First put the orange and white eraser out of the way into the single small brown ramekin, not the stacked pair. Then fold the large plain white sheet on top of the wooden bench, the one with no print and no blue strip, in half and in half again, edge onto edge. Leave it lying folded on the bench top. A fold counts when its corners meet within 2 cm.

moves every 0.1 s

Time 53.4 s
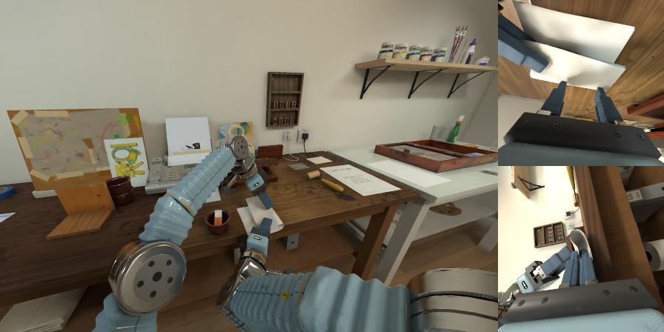C523 R516593353533500595498600500006e539539257 L516588371546588515469500595054e458568296

L500518500499500505500
L500515499499500505500
L500514499499500504500
L499509499499500503500
L499504500
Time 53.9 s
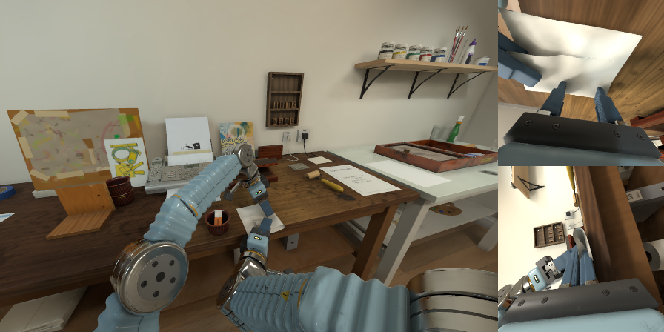C523 R516593353533500595498600500006e539539257 L516595371540591513469500595054e459569296

hold
hold
hold
L498483499502500496500
L496467498503500491500
L494457497504500489500
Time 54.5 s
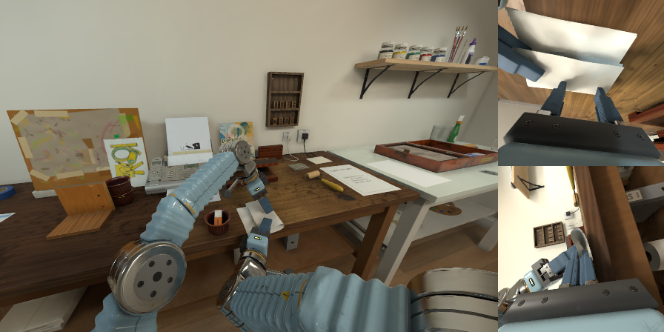C523 R515593353533500595498600500006e539539257 L515589371545588515469500595054e457568295

L491461495503500492500
L480472489500500500500
L469484482497500508500
L462494477495500514500
L460501476494500517500
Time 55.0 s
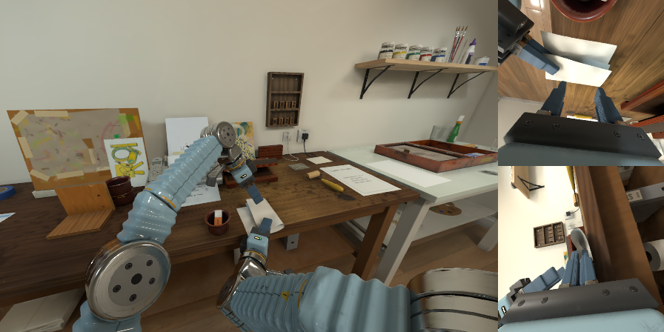C523 R516593353533500595498600500006e539539257 L504578365542590514469500595054e453563292

L466510480494500520500
L474520485493500522500
L482528490493500523500
L485530493493500521500
L491520495495500515500
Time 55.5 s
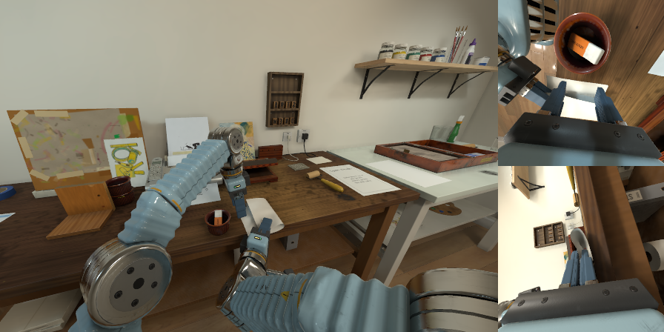C523 R516593353533500595498600500006e539539257 L492588358509600503469500595054e456562290

hold
hold
L500499499
hold
hold
L502508500499500503500
